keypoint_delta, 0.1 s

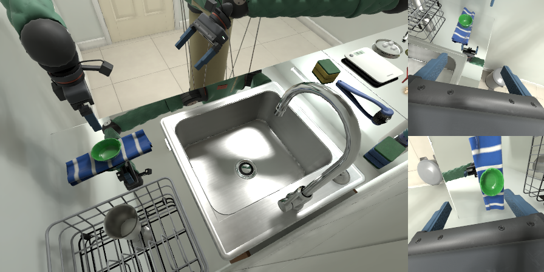R -294 475 388, 0 100 0, 50 0 -87, 108. L -30 424 588, -68 58 -44, -54 1 84, 110. Camera 806, 4 83 55, 100 -4 0

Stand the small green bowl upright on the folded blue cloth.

done
